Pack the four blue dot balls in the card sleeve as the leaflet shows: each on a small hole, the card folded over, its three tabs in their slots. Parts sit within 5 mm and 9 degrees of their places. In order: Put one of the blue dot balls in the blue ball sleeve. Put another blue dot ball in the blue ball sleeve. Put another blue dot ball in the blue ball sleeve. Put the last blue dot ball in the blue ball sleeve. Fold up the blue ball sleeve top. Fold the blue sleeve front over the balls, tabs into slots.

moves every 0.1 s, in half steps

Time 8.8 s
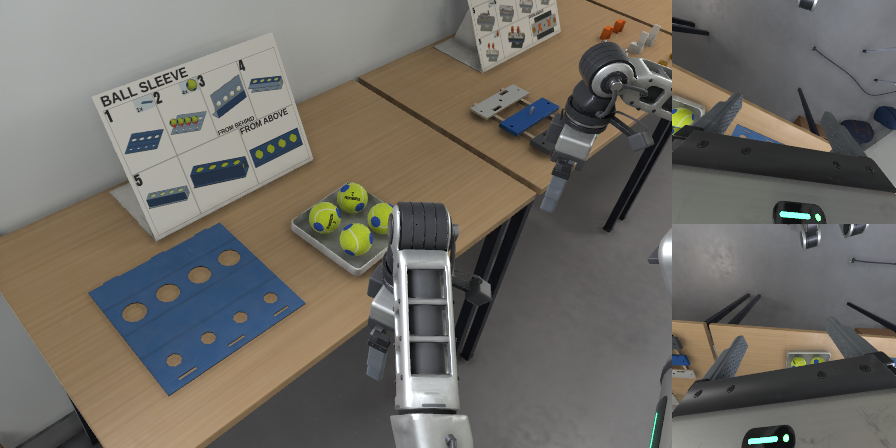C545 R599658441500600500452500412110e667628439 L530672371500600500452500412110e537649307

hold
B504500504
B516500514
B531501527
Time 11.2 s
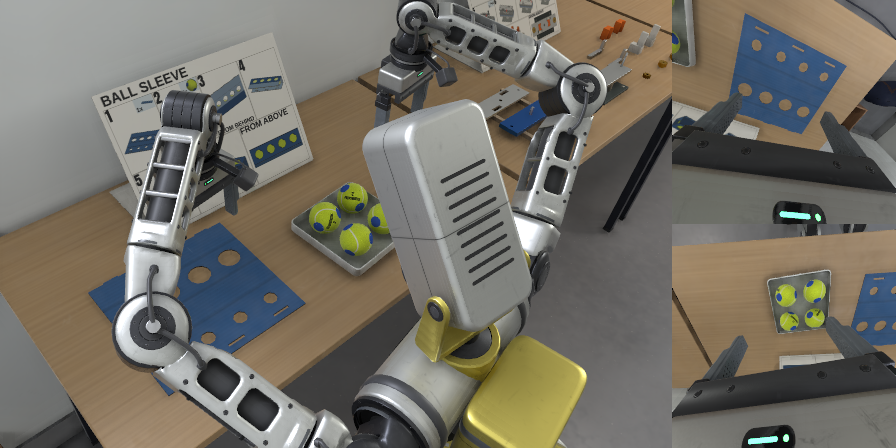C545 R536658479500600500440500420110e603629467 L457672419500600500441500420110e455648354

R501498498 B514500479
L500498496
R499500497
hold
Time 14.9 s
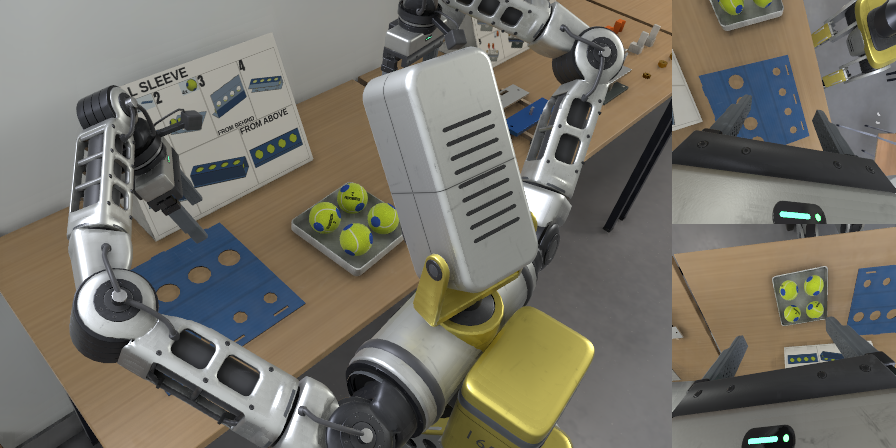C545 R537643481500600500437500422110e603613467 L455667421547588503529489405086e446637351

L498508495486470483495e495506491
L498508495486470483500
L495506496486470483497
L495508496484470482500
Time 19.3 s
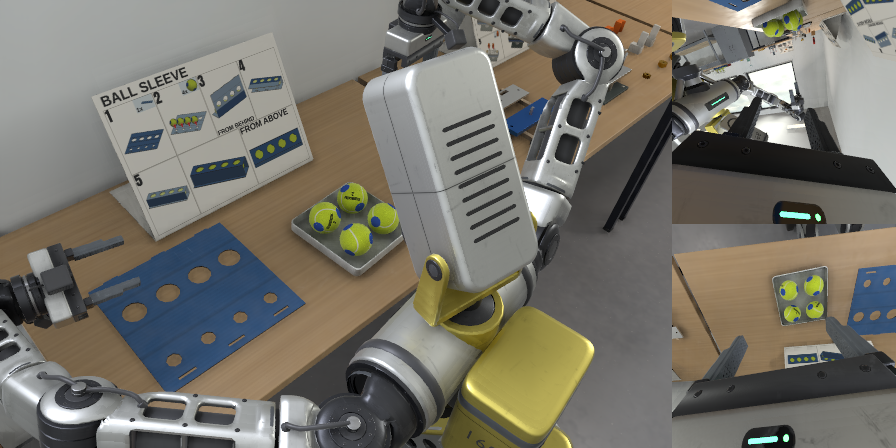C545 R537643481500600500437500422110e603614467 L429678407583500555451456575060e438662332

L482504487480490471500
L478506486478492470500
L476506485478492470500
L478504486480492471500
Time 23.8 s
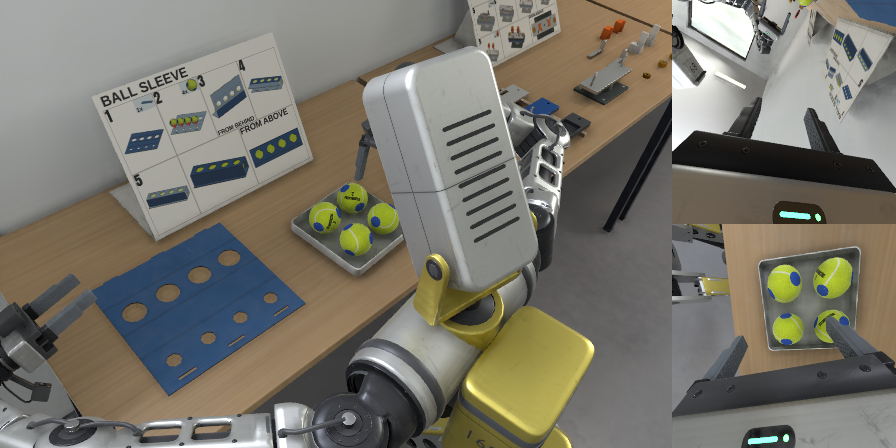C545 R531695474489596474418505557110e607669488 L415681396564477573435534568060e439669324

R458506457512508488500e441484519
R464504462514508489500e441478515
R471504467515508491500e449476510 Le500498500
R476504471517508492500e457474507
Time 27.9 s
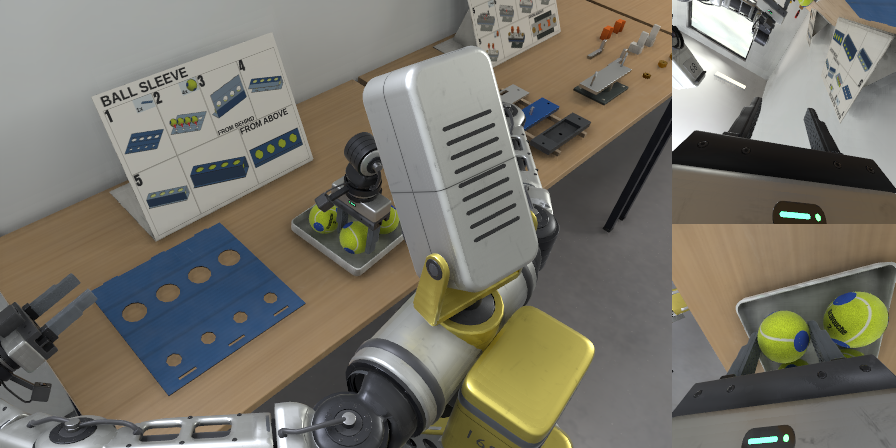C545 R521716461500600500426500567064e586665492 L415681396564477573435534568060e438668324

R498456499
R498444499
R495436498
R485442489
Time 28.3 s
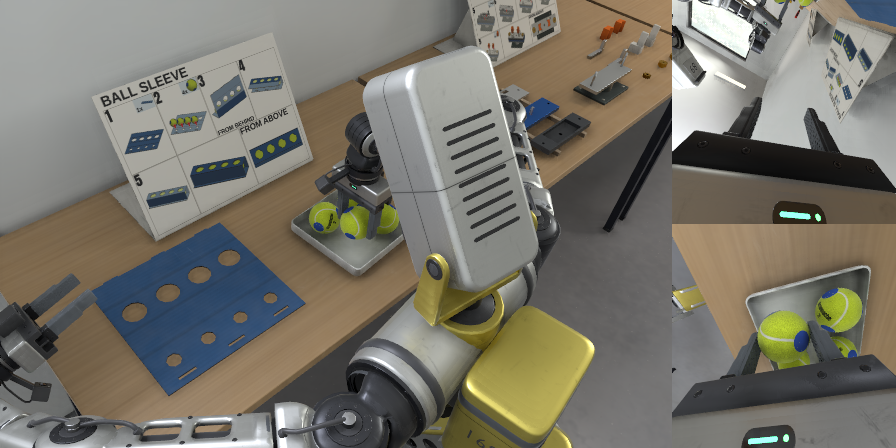C545 R520704461500600500426500567064e584661492 L415681396564477573435534568060e438668324

R475452478499500502500
R461470465497500503500
R449484453497500503500e437484494
R441496445497500503500e430486490
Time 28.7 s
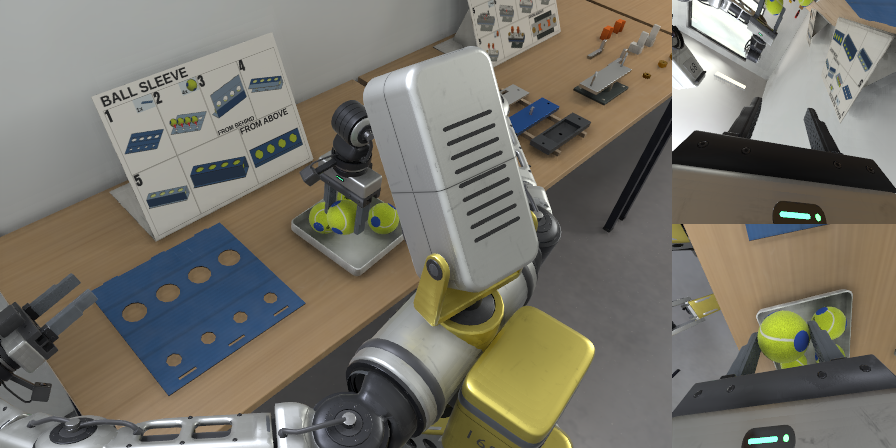C545 R512697454499600498426500567064e573657492 L415681396564477573435534568060e438669324

R438500444498500505500e428488485
R438502444496500505500
R437504445496500505500
R439504444496500505500
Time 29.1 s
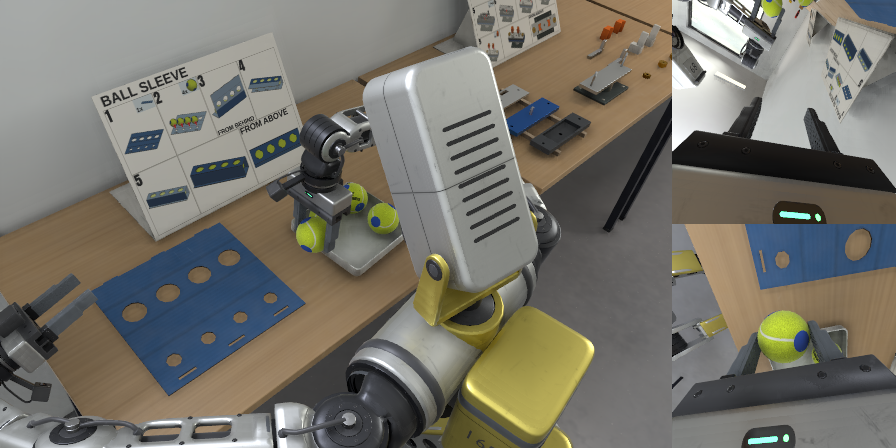C545 R498697441496600496426500567064e557655487 L415681396564477573435534568060e438669324

R439504444496500505500
R438504444496500505500
R437506445496500505500
R439504446498500505500
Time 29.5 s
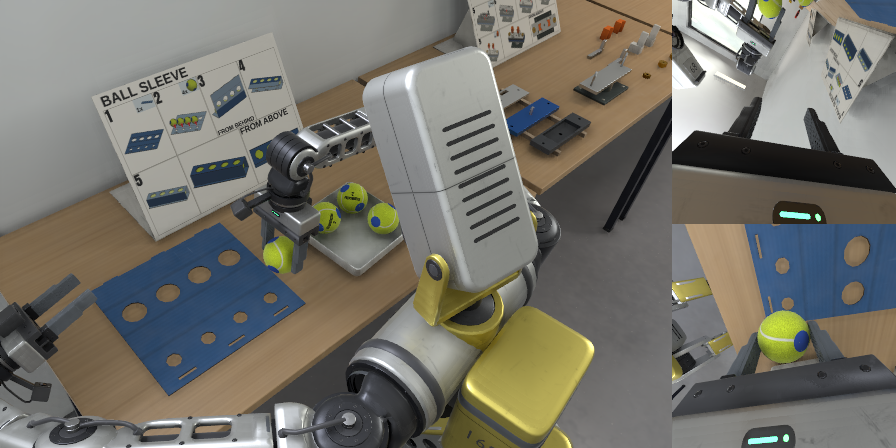C545 R484698429493600493426500567064e542655480 L415681396564477573435534568060e438669324

R438502444498500505500
R438500442496500505500
R438502444496500505500
R437502445496500505500
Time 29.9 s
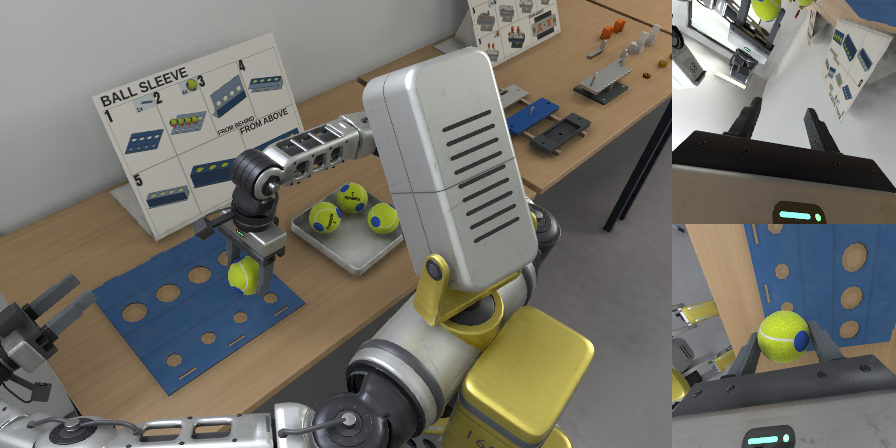C545 R471699416490599490426499568064e529655470 L415681396564477573435534568060e438669324

R437502445496500505500
R436502447496500505500
R436502447498500505500
R437502445498500505500
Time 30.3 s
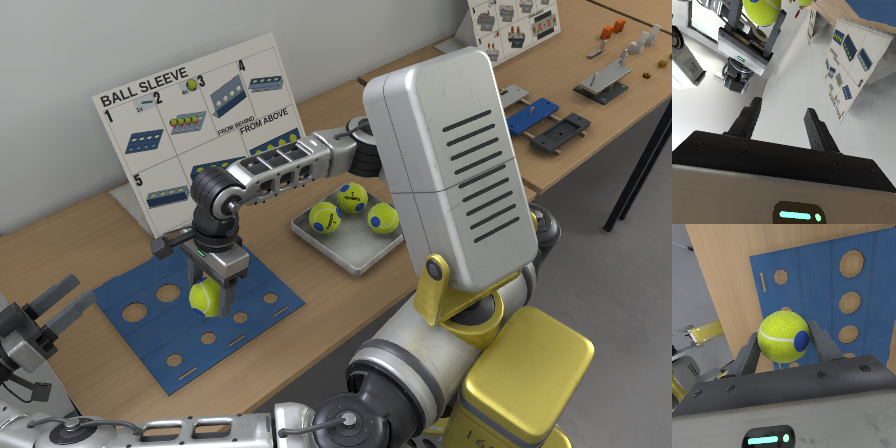C545 R457699405488598487426499567064e519656457 L415681396564477573435534568060e438669324

R439504444497500507500
R445514451496500505500
R456526461497500503500
R469542475498500504500
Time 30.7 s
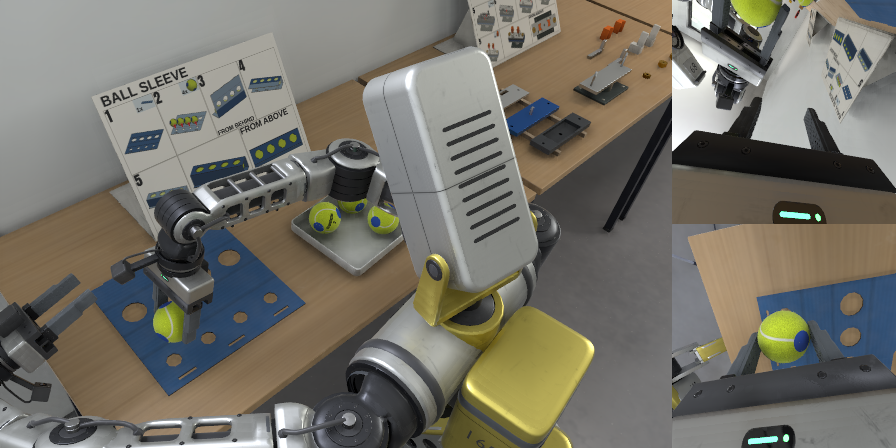C545 R445703394485598485426499568064e512658443 L415681396564477573435534568060e438669324

R485552489
R495550498
R498540499
R500528500
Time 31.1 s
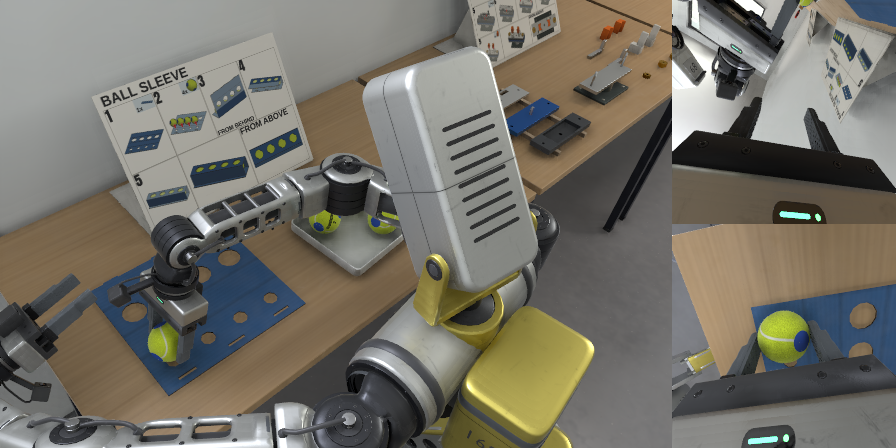C545 R443713392484598485426498568064e511663441 L415681396564477573435534568060e438669324

R502518501
hold
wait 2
R500500500
R500502500
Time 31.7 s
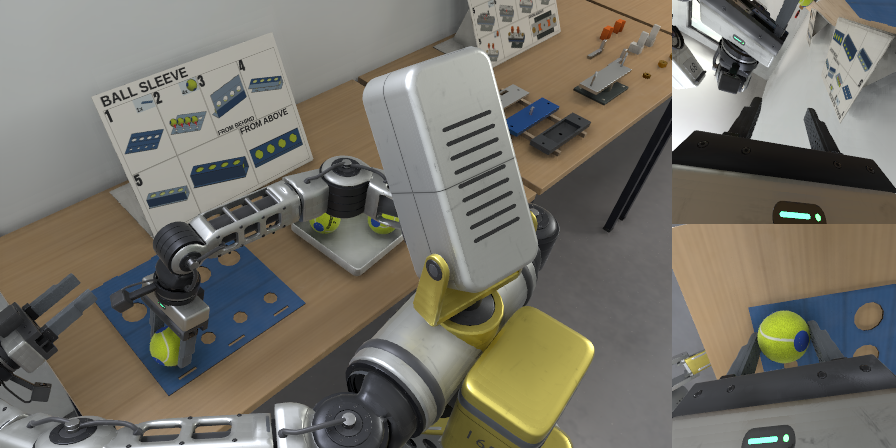C545 R443715392484597485426498568064e511664442 L415681396564477573435534568060e438669324

R500506500
R500510500
R500510500
R499510502
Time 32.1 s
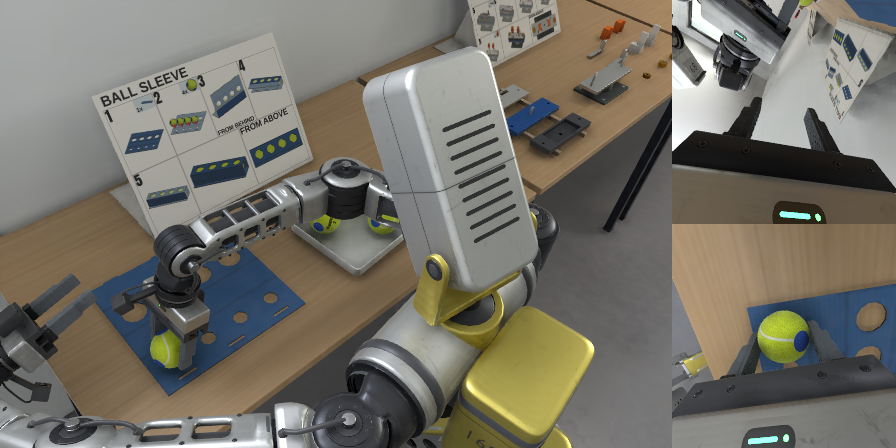C545 R443717392484598485426498568064e511665442 L415681396564477573435534568060e438669324

R499510502
hold
R500502500
hold
hold
R500500500
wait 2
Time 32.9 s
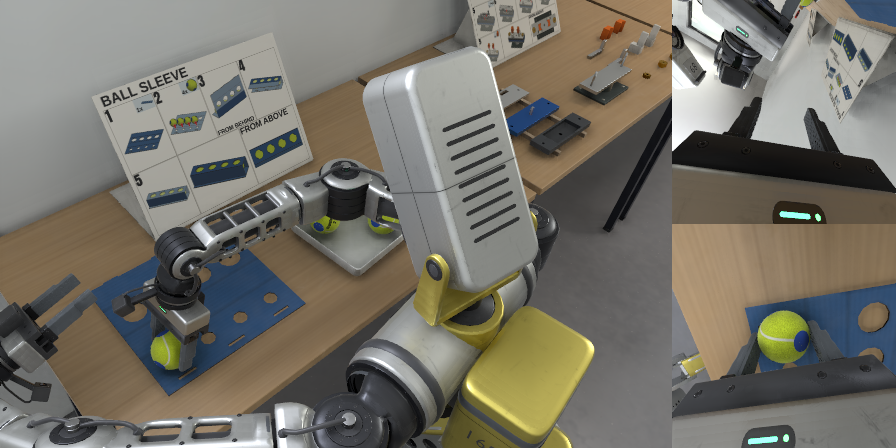C545 R443718393484597485426498568064e511666442 L415681396564477573435534568060e438669324

hold
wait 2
R501500498500500500514
R501500498500500500504
R500500500500500500496
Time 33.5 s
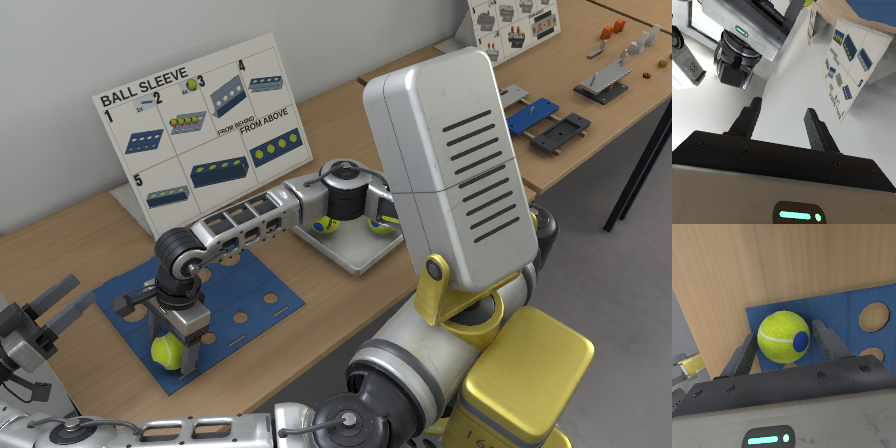C545 R443718392484597485426498568068e511666442 L415681396564477573435534568060e438669324

R500500500
hold
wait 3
R500494500
R500484500
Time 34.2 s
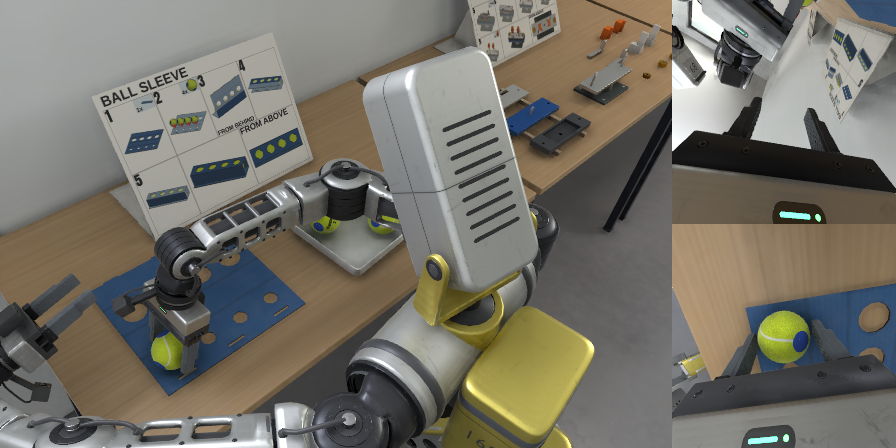C545 R443718392484598485426498568074e511666442 L415681396564477573435534568060e438669324

R501472503
R503462503
R505452504
R506446507
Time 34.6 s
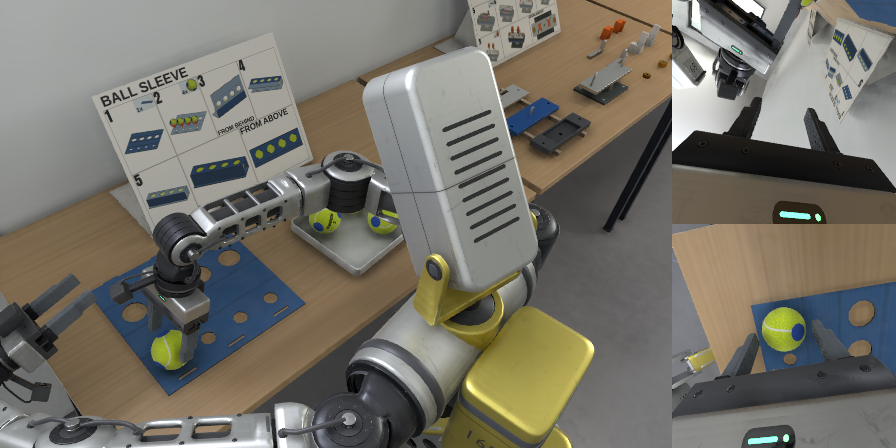C545 R443710393484597485426498568074e512661442 L415681396564477573435534568060e438669324

R513450515
R518456523501500498500
R526468534
R531480543502500496500
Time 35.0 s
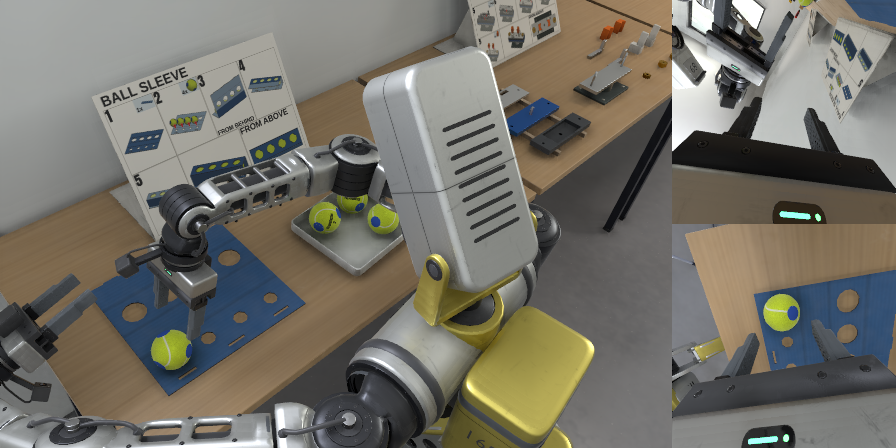C545 R447700398484598485426498568074e514656448 L415681396564477573435534568060e438669324

R536490551503500497500
R540496553503500497500
R543500556504500495500
R542500558
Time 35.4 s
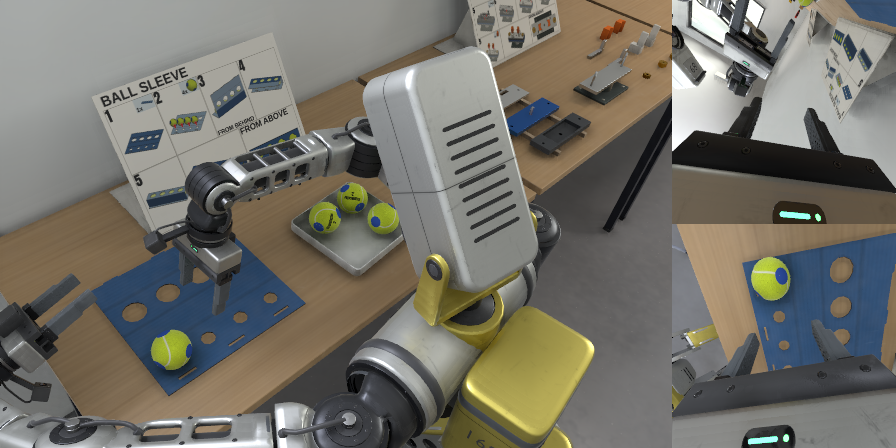C545 R455699408486598487426498568074e521655459 L415681396564477573435534568060e438669324

R540500557502500496500
R542500558502500495500
R543500555504500495500
R544500553504500495500
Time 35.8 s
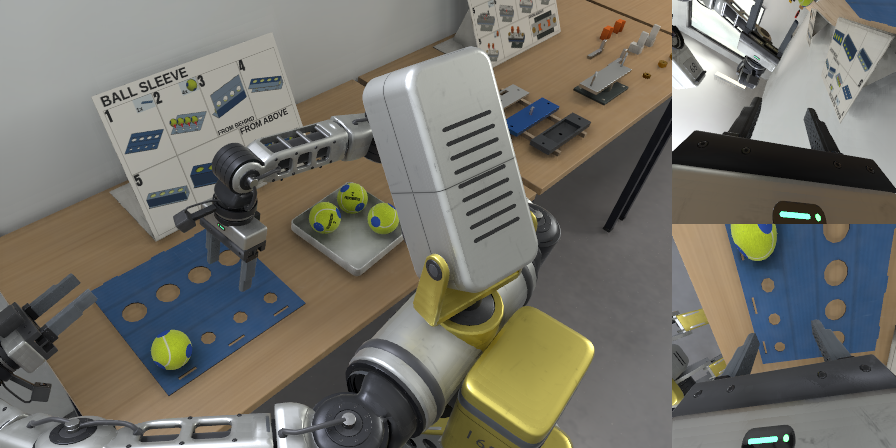C545 R465699422489599490426499568074e529656470 L415681396564477573435534568060e438669324

R543500555
R543500556502500496500
R541500556504500495500
R541500556504500495500
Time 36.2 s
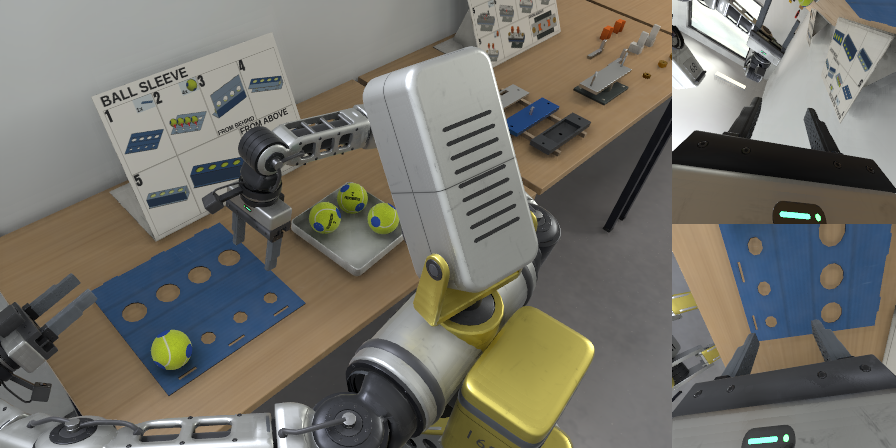C545 R475699434491599492426499568074e539656478 L415681396564477573435534568060e438669324

R540500557504500495500
R540500557
R540500557503500497500
R540500557504500495500
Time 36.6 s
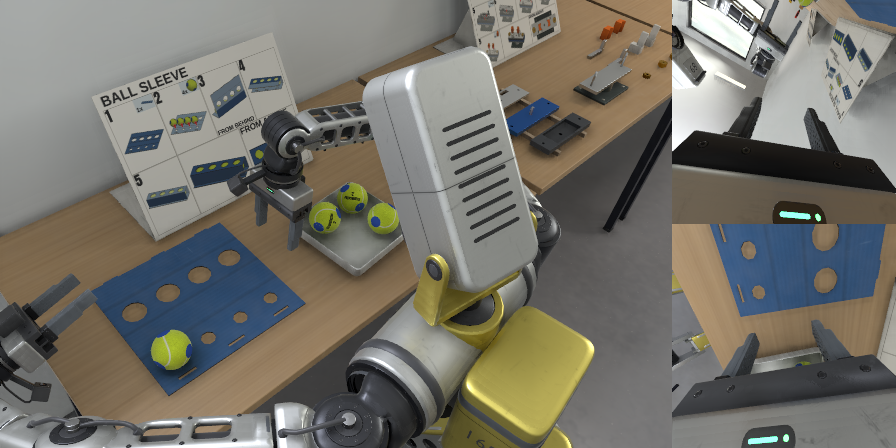C545 R484699447494600495426499568074e549657485 L415681396564477573435534568060e438669324

R541498556
R543496556502500495500
R543498556502500495500
R541498556503500497500
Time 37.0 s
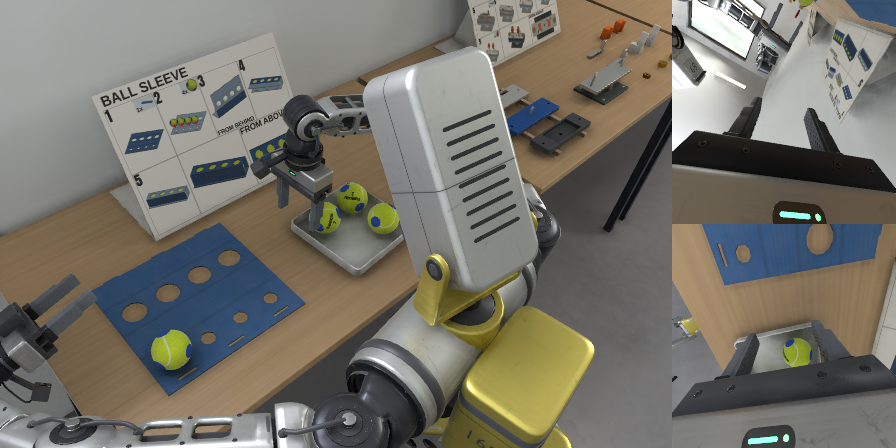C545 R493698459497600497426500567074e560657489 L415681396564477573435534568060e438669324

R543498556503500497500
R543500555504500495500
R540506548
R532514541503500497500
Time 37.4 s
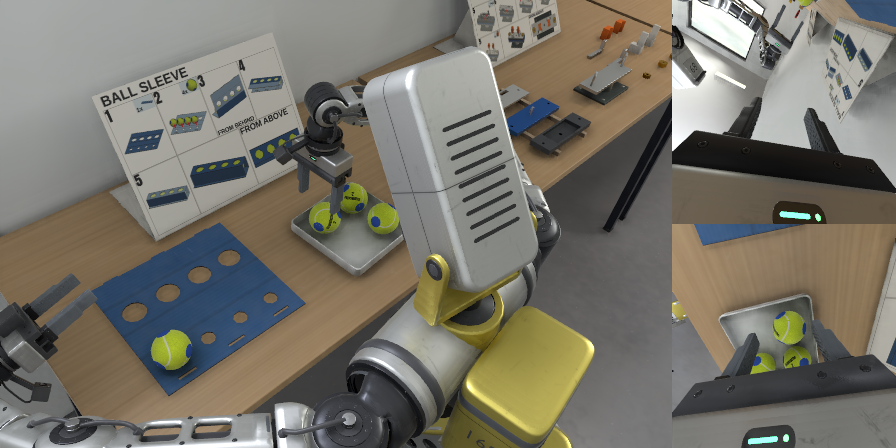C545 R502699471499600499426500567074e571658491 L415681396564477573435534568060e438669324

R519534526
R506554511
R500562504e504520502
R499558502e502518501
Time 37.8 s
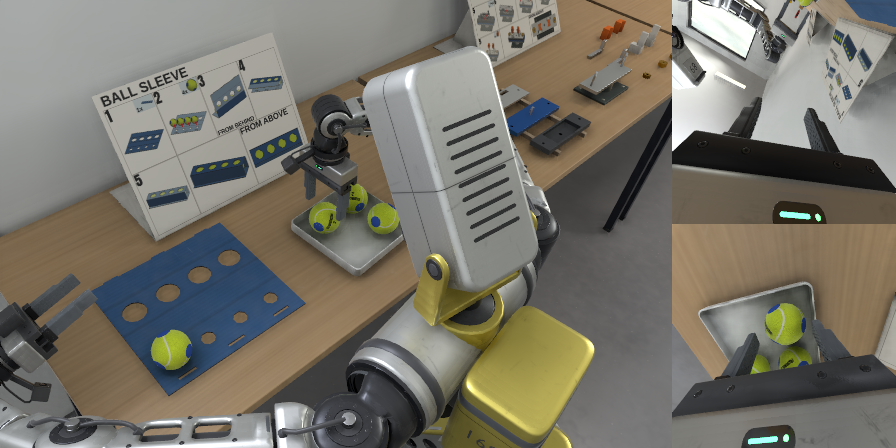C545 R504709475500600500426500567074e574662492 L415681396564477573435534568060e438668324

R500546500e500516500
R502536501e500514500
R500522500e502508501
R500514500e500504500
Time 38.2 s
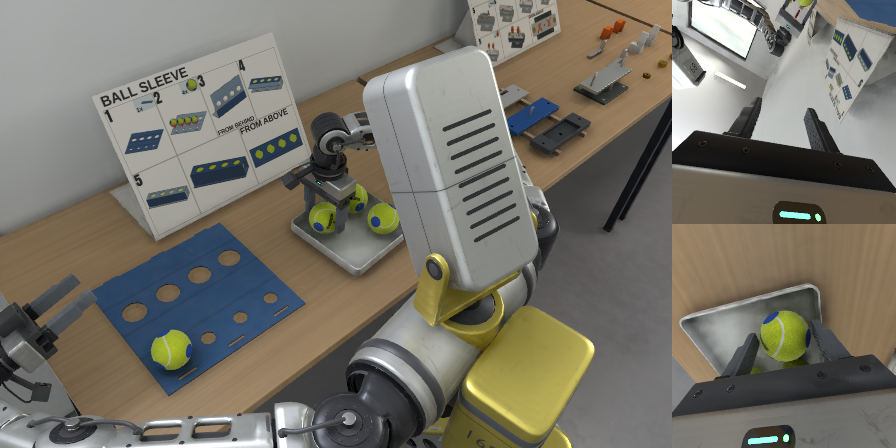C545 R505717475500600500426500567074e575665492 L415681396564477573435534568060e438668324

R498508499
hold
R500500500
R500498500500500500485
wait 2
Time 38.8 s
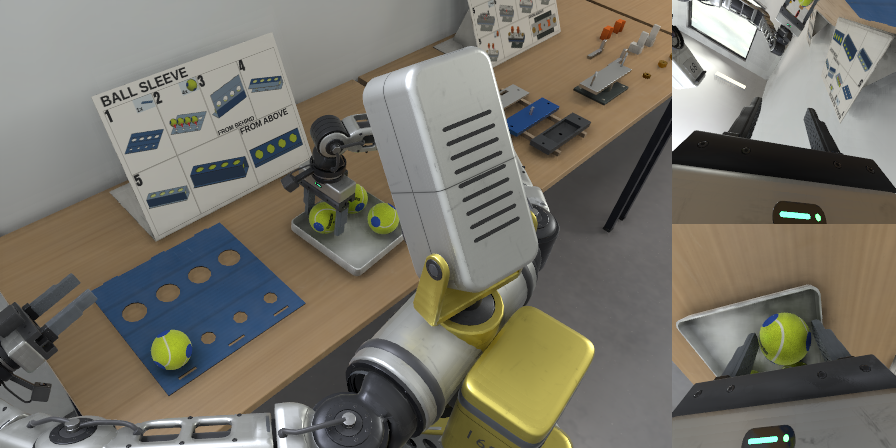C545 R504718475500600500426500567074e575665492 L415681396564477573435534568060e438668324

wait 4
R500500500500500500491
hold
hold
R500492500
R500482500
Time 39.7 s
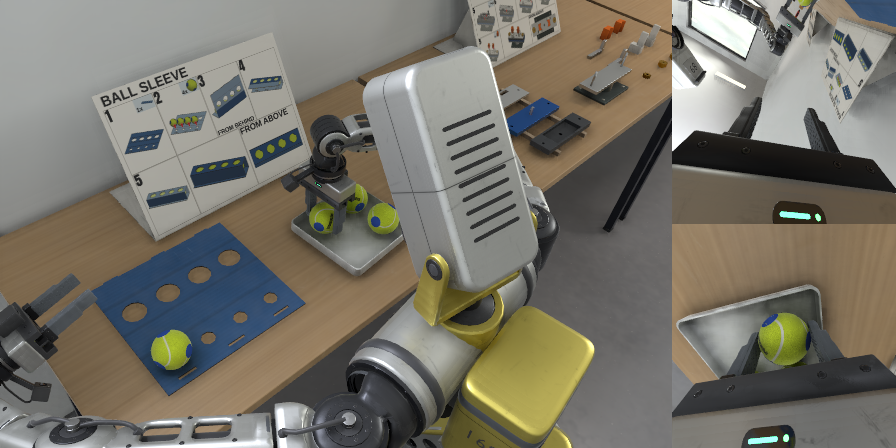C545 R504717475500600500426500567064e575665492 L415681396564477573435534568060e438668324

R500470500
R500458500
R499448497
R494444493
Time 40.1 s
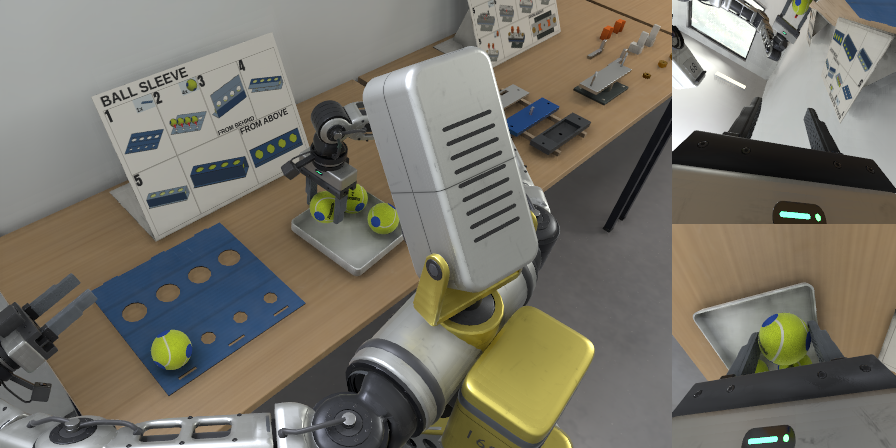C545 R504709475500600500426500567064e574662492 L415681396564477573435534568060e438668324

R485452480
R475466467498500499500
R465482451
R460496443499500502500
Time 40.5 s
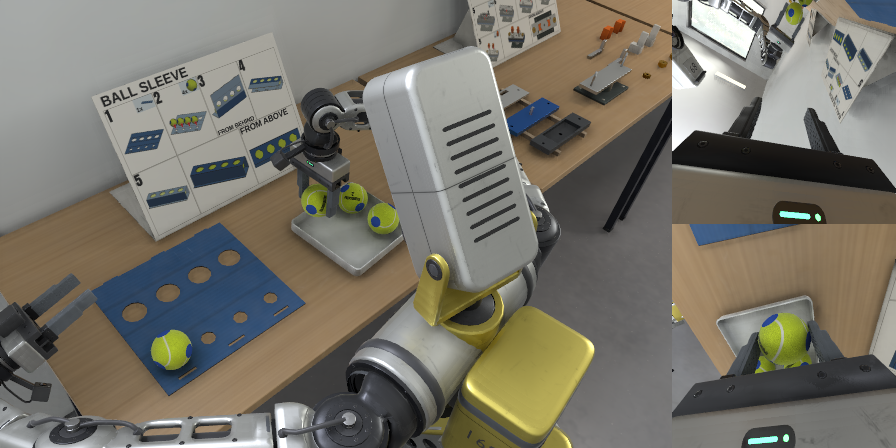C545 R499701468500600499426500567064e567659491 L415681396564477573435534568060e438668324

R456500436
R455500434497500501500
R454502436497500501500e445492480
R456502436498500504500
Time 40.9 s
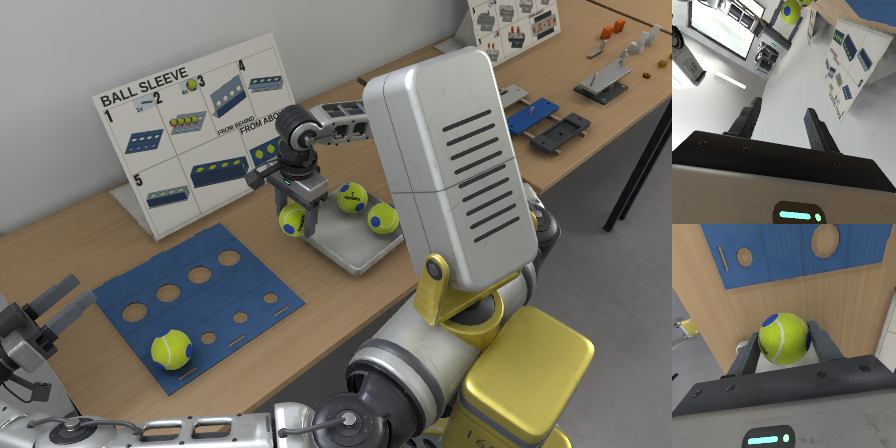C545 R489701454499600498426500567064e554657487 L415681396564477573435534568060e438668324

R456500436
R456500436499500502500
R454500436497500501500
R455502434
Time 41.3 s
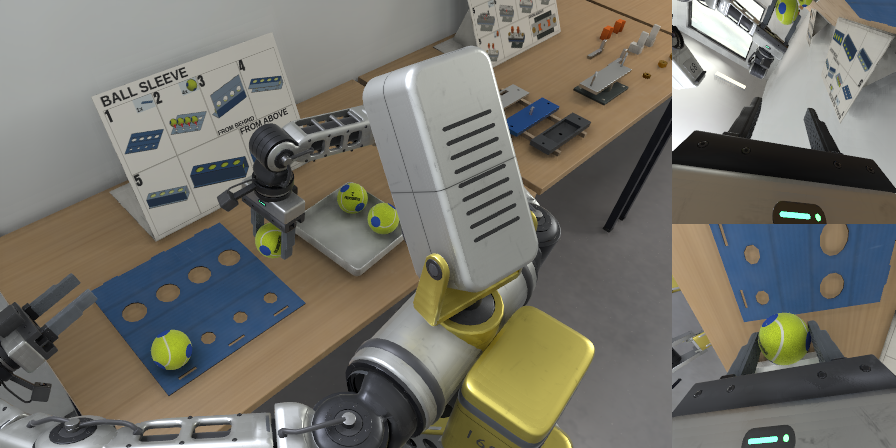C545 R480701439498600498426500567064e541657480 L415681396564477573435534568060e438668324

R456502432498500504500
R457504435
R457506435
R455506434497500501500
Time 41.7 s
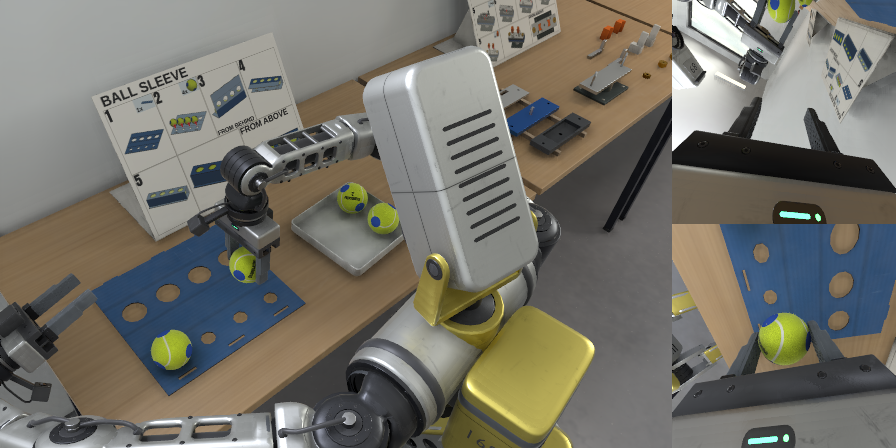C545 R470702425497600497426500567064e529656470 L415681396564477573435534568060e438668324

R453506433497500503500
R454506436
R458514442
R464524449499500502500
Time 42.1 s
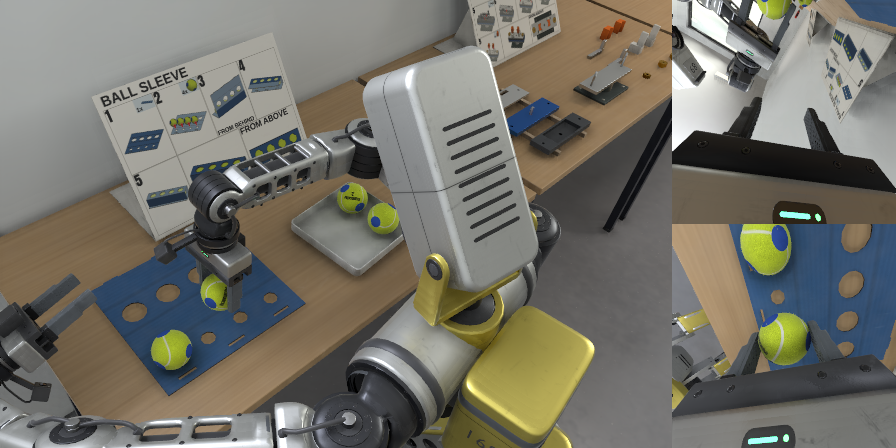C545 R460704411496600496426500567064e519657457 L415681396564477573435534568060e438668324

R473536464
R482546477
R489546486
R494540493
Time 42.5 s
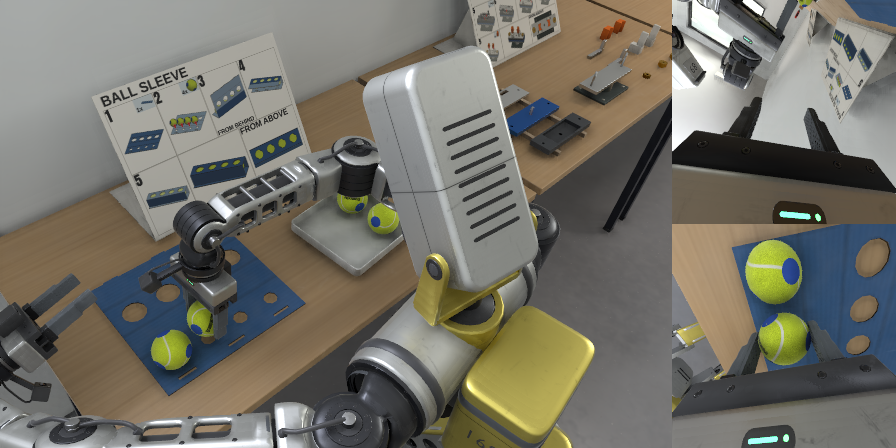C545 R456712405496600495426500567064e515662451 L415681396564477573435534568060e438668324

R496528498
R499518497
R499510497
R499506497
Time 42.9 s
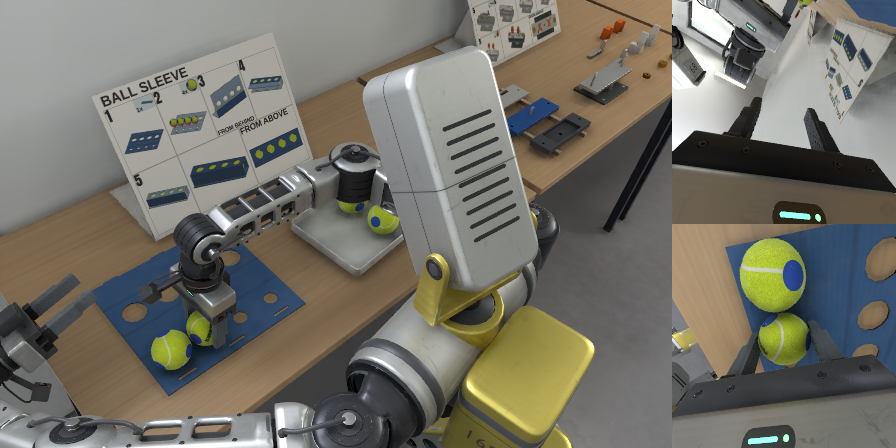C545 R455718404495600495426500567064e515664451 L415681396564477573435534568060e438668324

R500504500
R500502500
hold
hold
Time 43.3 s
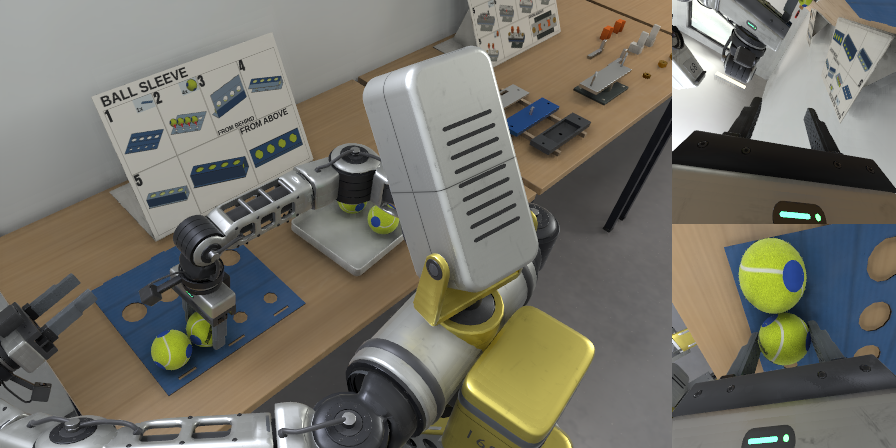C545 R455719404495600495426500567064e515664451 L415681396564477573435534568060e438668324

R500500500500500500514
R500500500500500500504
R500500500500500500496
hold
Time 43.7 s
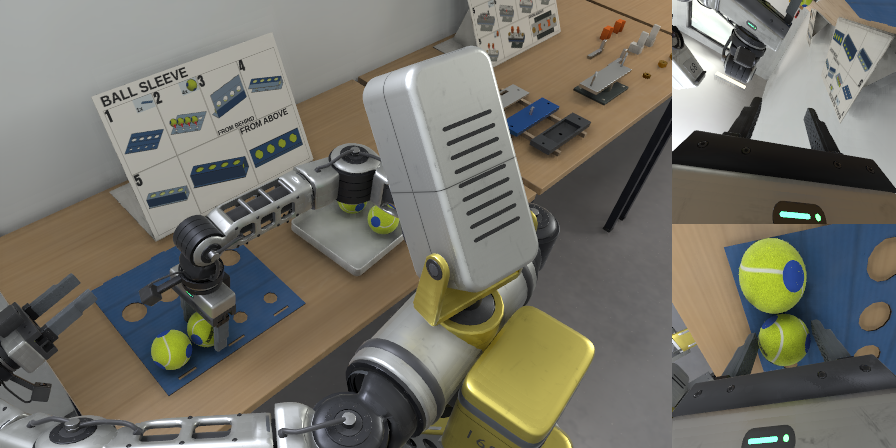C545 R455719404495600495426500567074e515664451 L415681396564477573435534568060e438668324

hold
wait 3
R502492501
R502484501
R502472501
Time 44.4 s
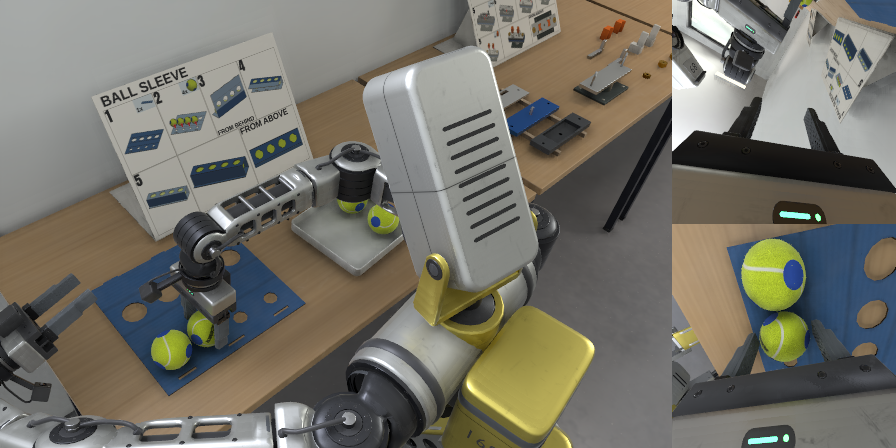C545 R455716404495600495426500567074e515664451 L415681396564477573435534568060e438668324

R504462502
R506452505
R507446508
R512450512
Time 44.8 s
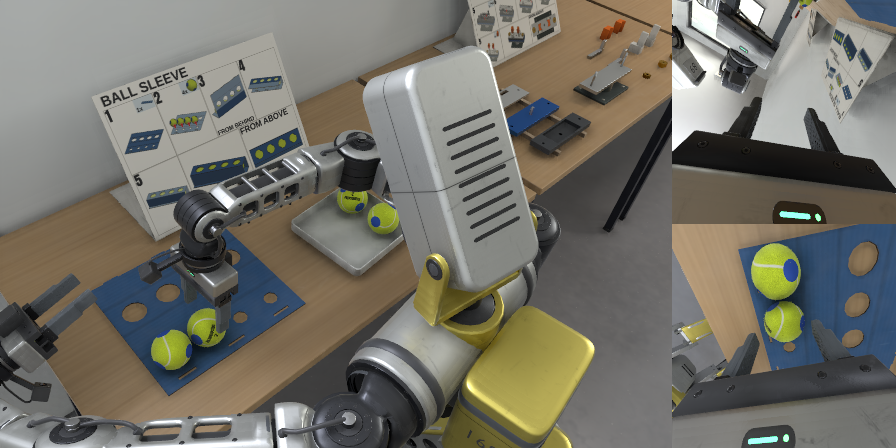C545 R457706405495600495426500567074e516658452 L415681396564477573435534568060e438668324

R520458518
R531470529
R539480535
R543492541501500498500
